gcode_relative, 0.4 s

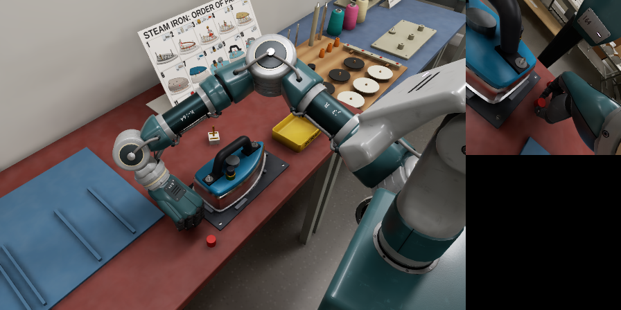R 442 -5 22, 0 0 -100, -100 -8 0, 8, tips 15 29 124, 16 60 125, 7 44 66, -10 42 59, -21 41 54. Base. Camera 113 308 707, 38 -57 -72, -83 -56 0

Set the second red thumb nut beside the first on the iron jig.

G91 G1 X0.8 Y0.0 Z-4.2 A0.0 B0.0 C0.0 S0.0
